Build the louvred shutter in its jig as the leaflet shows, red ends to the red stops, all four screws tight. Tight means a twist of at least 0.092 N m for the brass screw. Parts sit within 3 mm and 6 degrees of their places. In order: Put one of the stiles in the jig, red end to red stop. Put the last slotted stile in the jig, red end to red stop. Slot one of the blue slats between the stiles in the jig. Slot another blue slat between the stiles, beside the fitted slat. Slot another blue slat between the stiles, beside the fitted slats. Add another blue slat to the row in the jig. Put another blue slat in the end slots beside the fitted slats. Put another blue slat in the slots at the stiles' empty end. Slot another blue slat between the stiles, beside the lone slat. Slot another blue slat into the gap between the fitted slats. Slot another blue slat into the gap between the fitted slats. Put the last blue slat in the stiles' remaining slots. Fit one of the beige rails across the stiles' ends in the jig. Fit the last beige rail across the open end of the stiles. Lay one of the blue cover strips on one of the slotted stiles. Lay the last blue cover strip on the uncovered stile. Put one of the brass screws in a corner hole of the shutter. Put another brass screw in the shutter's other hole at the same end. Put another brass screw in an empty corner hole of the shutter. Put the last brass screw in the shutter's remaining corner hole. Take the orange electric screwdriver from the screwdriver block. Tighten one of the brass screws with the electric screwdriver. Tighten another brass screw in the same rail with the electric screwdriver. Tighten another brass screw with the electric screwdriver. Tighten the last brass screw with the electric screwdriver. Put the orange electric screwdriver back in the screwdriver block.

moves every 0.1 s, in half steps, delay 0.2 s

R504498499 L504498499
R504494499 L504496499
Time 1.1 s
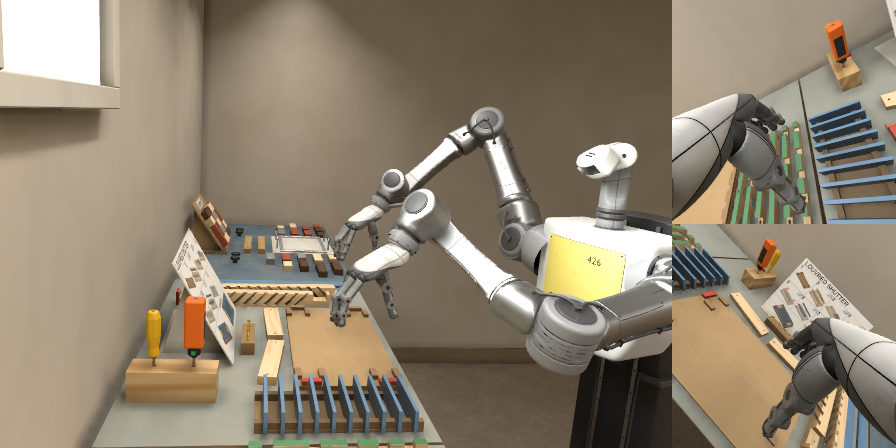C511 R523599660500600500409500459104t509490633i525612635m507613635r489613631e617503692 L520596523500600500591500542104t509510633i525388635m507387635r489387631e599582473

R503488500e494490499 L502488499e498490501
R502476499e493480500 L502476499e498478501
R504466499e491468502 L504466499e498468501
R504456499e493460500 L504458499e498460501
R504448499e496454498 L504448499e498452504
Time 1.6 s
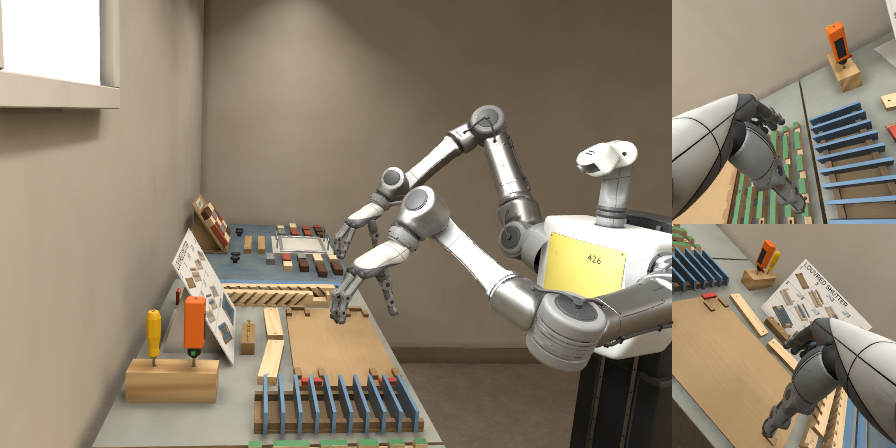C511 R523597660500600500409500459104t509490633i525612635m507613635r489613631e617501692 L520594523500600500591500542104t509510633i525388635m507387635r489387631e599580473

R503442498e498452494 L503442498e498450504
R502446499e498454497 L502446499e498452504
R503452500e494458499 L503454500e498456504
R503456500e493460500 L503456500e498458501
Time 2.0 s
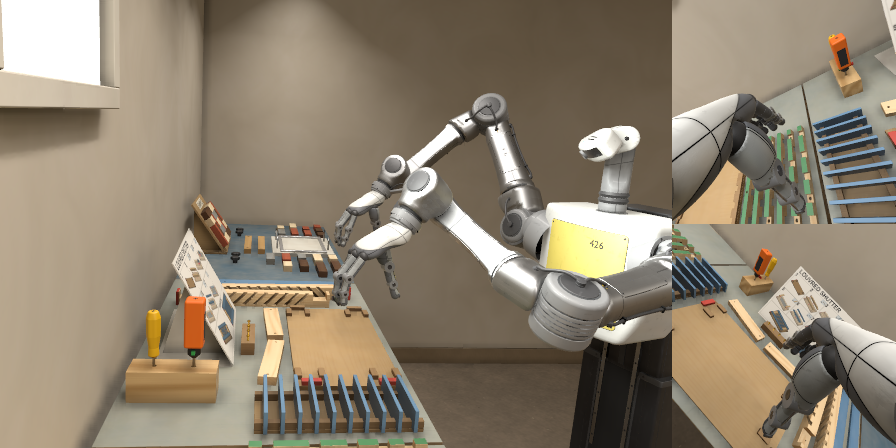C511 R523587660500600500409500459104t509490633i525612635m507613635r489613631e617492692 L520585523500600500591500542104t509510633i525388635m507387635r489387631e599570473

R504458499e493460500 L504456499e498458501
R504456499e493458500 L503454498e498458501
R504452499e494456499 L503454498e498456501
R503452498e493456500 L504454499e498456501
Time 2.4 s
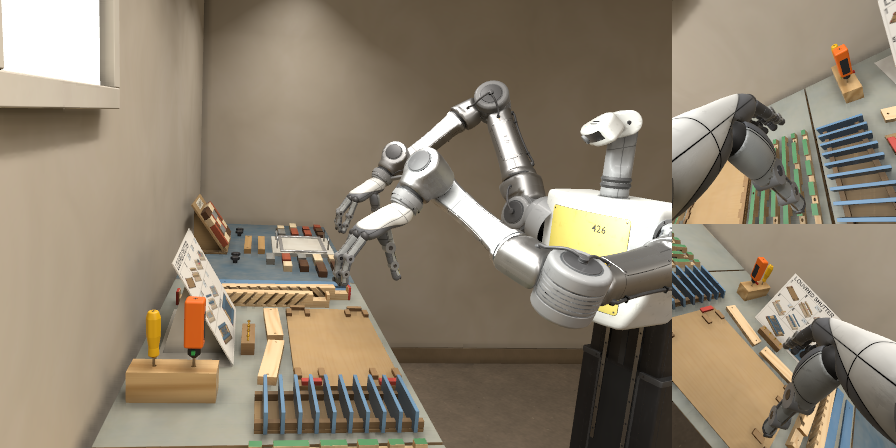C511 R523577660500600500409500459104t509490633i525612635m507613635r489613631e617481692 L520574523500600500591500542104t509510633i525388635m507387635r489387631e599559473

R503454498e493456500 L504454499e498456501
R504454499e493456500 L503454500e500456503
R503452500e494456499 L502452499e500454503
R503454500e493458500 L504456499e498458501
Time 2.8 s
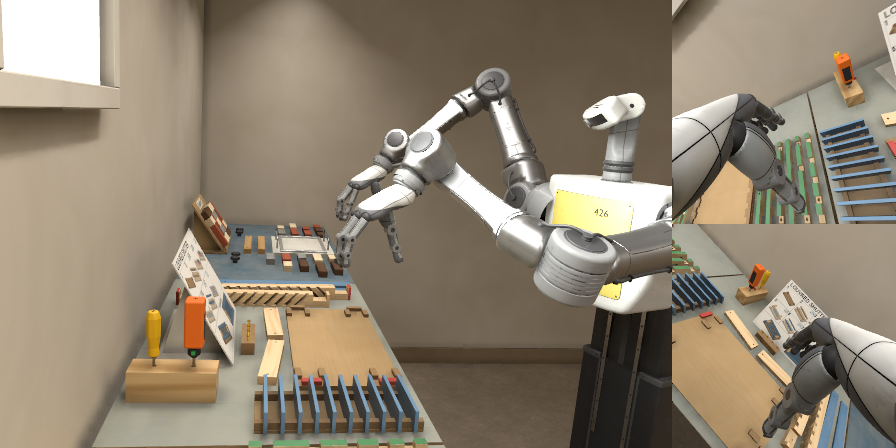C511 R523568660500600500409500459104t509490633i525612635m507613635r489613631e617471691 L520565523500600500591500542104t509510633i525388635m507387635r489387631e599550473

R504456499e493458500 L504456499e498458501
R504454499e493458500 L504454499e498456501
R503454498e493458500 L503454498e498456501
R503454498e493458500 L503454498e498458501
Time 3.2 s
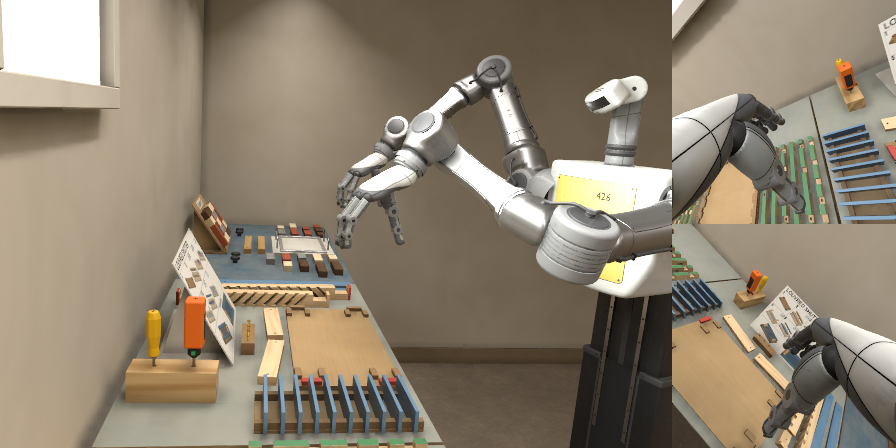C511 R523559660500600500409500459104t509490633i525612635m507613635r489613631e617463692 L520556523500600500591500542104t509510633i525388635m507387635r489387631e599541473

R504454499e493458500 L503456498e500458503
R504454499e493456500 L504454499e500456503
R504456499e491458502 L504456499e498458501
R504462499e488460504 L504462499e498460501
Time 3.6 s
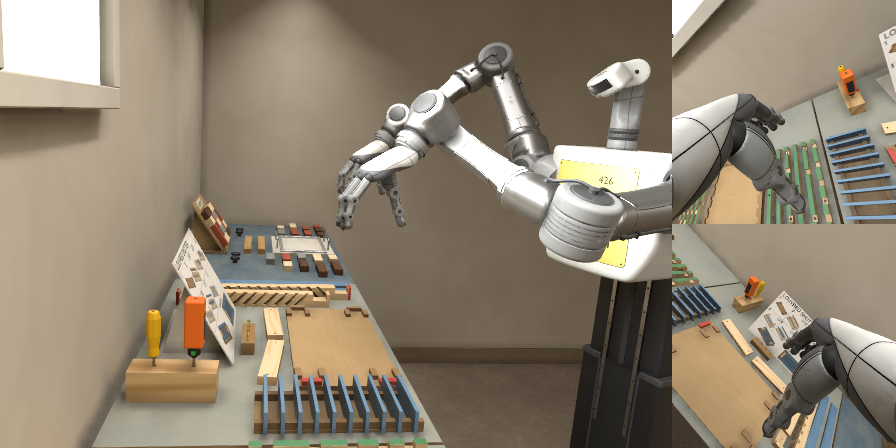C511 R523551660500600500409500459104t509490633i525612635m507613635r489613631e617456692 L520548523500600500591500542104t509510633i525388635m507387635r489387631e599534473

R503472500e488470504 L503472500e500470500
R503482500e488482501 L503484500
hold
R503496498 L503496498
